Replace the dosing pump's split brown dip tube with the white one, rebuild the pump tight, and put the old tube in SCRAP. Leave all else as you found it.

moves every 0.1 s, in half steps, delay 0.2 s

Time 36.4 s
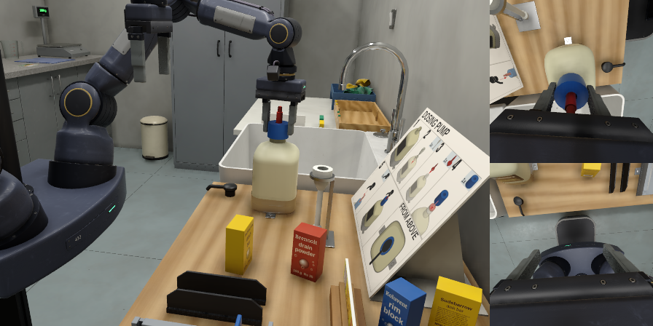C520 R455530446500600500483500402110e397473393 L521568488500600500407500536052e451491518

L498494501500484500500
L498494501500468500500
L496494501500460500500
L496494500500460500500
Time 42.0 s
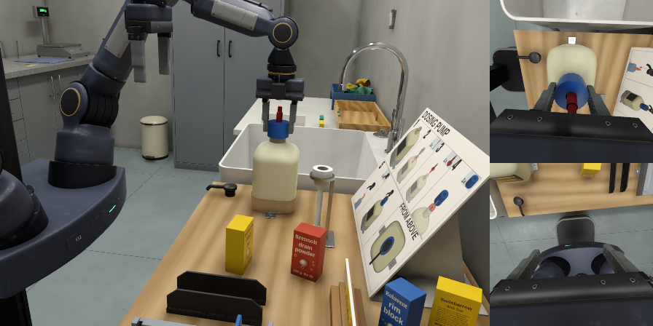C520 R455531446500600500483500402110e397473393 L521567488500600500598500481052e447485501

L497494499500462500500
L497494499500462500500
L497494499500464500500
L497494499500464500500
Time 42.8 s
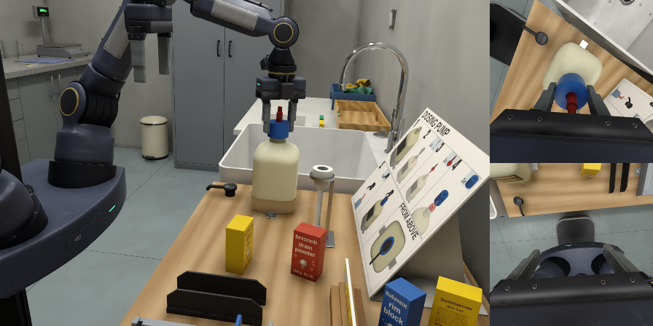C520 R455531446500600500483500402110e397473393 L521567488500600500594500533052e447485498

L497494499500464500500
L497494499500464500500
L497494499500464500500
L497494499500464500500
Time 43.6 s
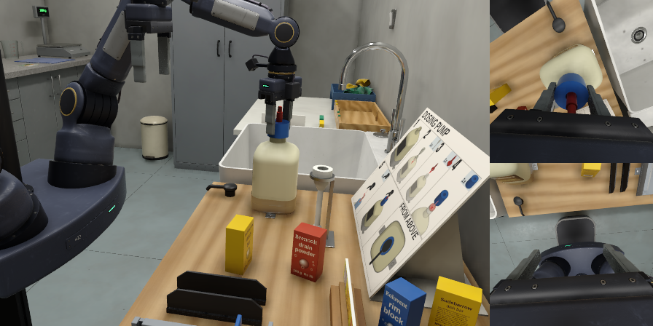C520 R455531446500600500483500402110e397473393 L521567488500600500567500574052e446485494

L497494499500478500500
hold
hold
L497496499
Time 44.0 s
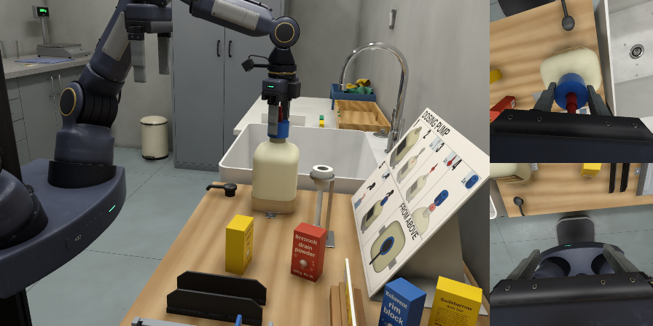C520 R455531446500600500483500402110e397473393 L521567488500600500549500587052e446485492

L497498499500500500516
hold
hold
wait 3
L496498501500506500500
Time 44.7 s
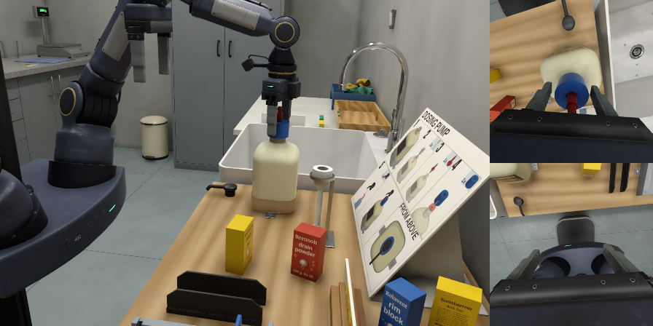C520 R455531446500600500483500402110e397473393 L521567488500600500549500587068e446485492

L496498501500540500500
L498498501500578500500
L497500499500600500500
L497498499500602500500
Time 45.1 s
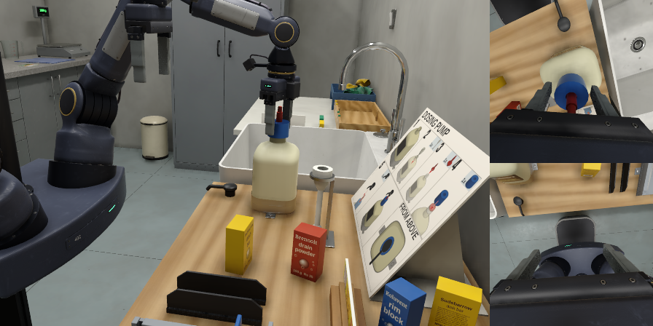C520 R455531446500600500483500402110e397473393 L521567488500600500564500577068e446485493

L497498499500604500500
L498498501500602500500
L498498501500604500500
L497498499500602500500
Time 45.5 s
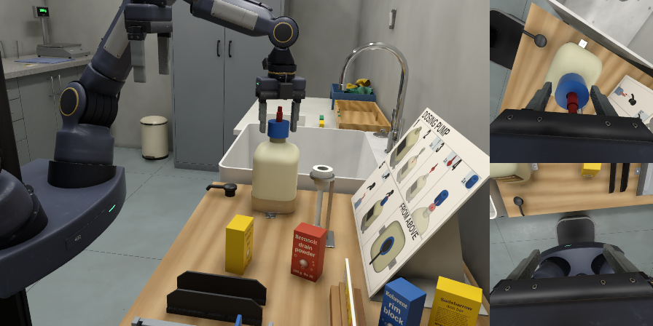C520 R455531446500600500483500402110e397473393 L521567488500600501599500514068e447485498

L497498499500602500500
L497498499500602500500
L497498499500602500500
L497498499500602500500
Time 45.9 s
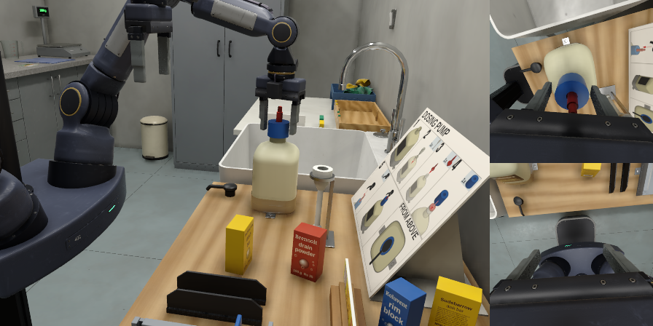C520 R455531446500600500483500402110e397473393 L521567488500600500583500444068e447486503

L497498499500604500500
L498498501500604500500
L498498501500602500500
L497498499500602500500
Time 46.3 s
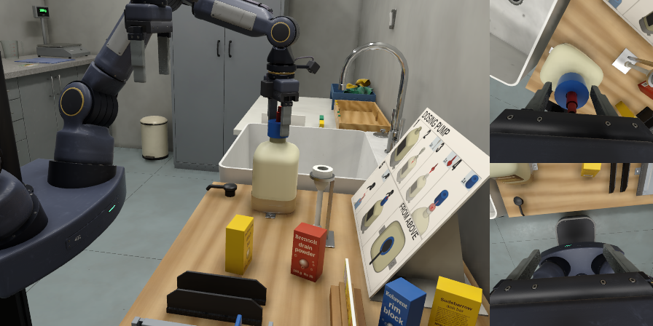C520 R455531446500600500483500402110e397473393 L521567488500600500523500403068e448486507

L497498499500602500500
L497498499500600500500
L498498501502602499500
L497498499502602499500
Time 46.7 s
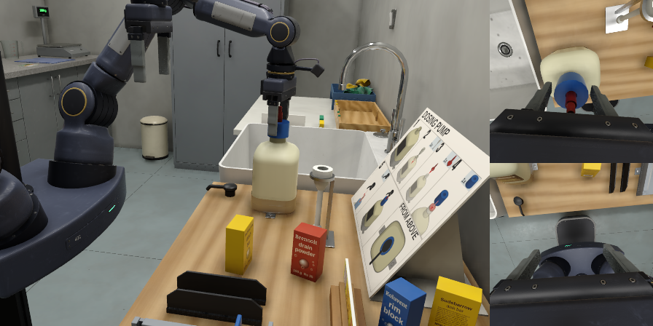C520 R455531446500600500483500402110e397473393 L521567488500600500452500412068e449488511

L497498499500604500500
L499500498500602500500
L499500498500604500500
L497498499500604500500
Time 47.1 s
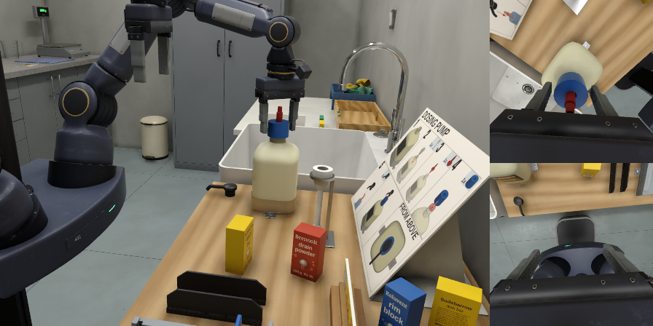C520 R455530446500600500483500402110e397473393 L521567488500600500406500467068e450489515

L497498499500604500500
L497498499500602500500
L497498499502602499500
L498498501502596499500
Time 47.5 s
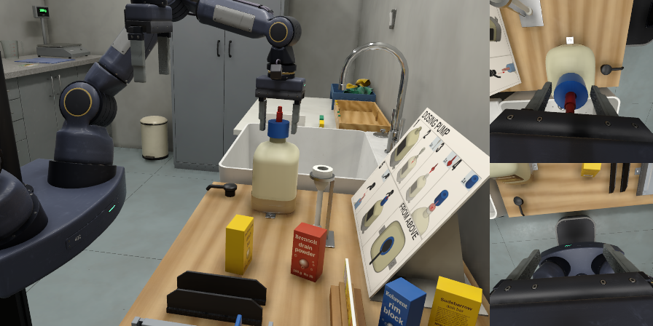C520 R455530446500600500483500402110e397473393 L521567488500600500408500539068e451491518

L497498499500562500500
hold
L497498499500504500500
hold
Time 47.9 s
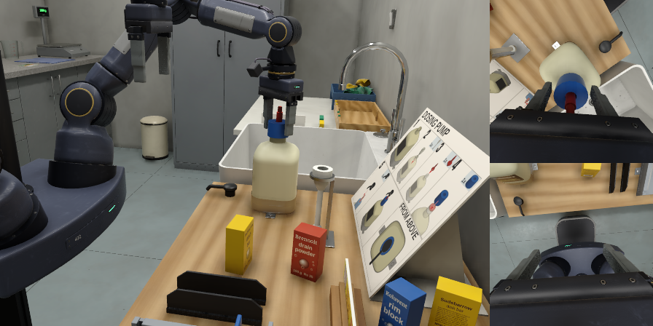C520 R455531446500600500483500402110e397473393 L521567488500600500442500582068e452492521

L497498499500500500460
L497498499500500500460
L497498499500500500460
L497498499500498500460
L498498501500498500460
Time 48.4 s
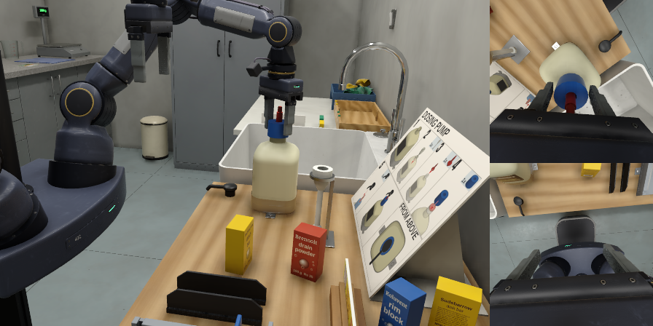C520 R455530446500600500483500402110e397473393 L521567488500600500443500582055e452492521

L498498501500500500490
L498498501500500500490
L498498501500500500490
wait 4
L498498501500484500500
L498498501500468500500
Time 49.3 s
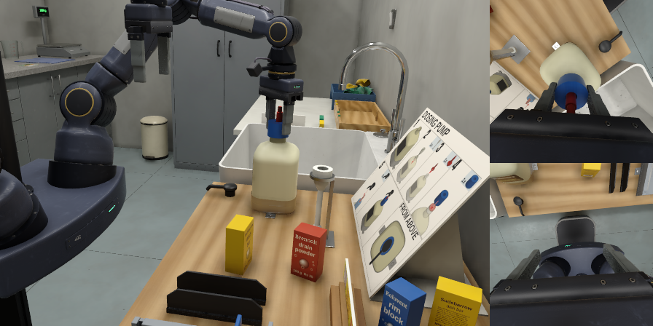C520 R455530446500600500483500402110e397473393 L521567488500600500442500582050e452492521

L498496501500460500500
L498496501500458500500
L498496501500458500500
L498496501499458498500
